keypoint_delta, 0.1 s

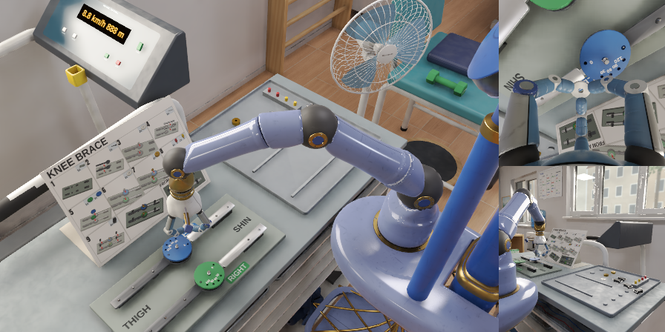R -156 1063 792, 0 100 0, -95 0 30, 23, tips 0 -21 133, 16 9 133, -17 9 132. Base. Camera 1138, 1 72 69, 100 -1 0

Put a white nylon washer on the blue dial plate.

R488501479485501503513500494t500504498i497497498m504497498 B500500500
